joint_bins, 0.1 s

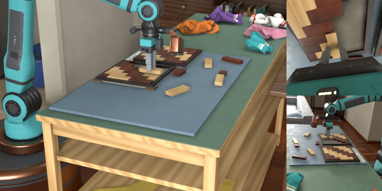R joints 9 3 105 0 71 4, 668 -99 53, 0 0 -100, 23 97 0, 29. Camera 938 -1744 612, -17 91 -38, 98 18 -1

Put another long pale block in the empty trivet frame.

128 127 129 128 128 128 0
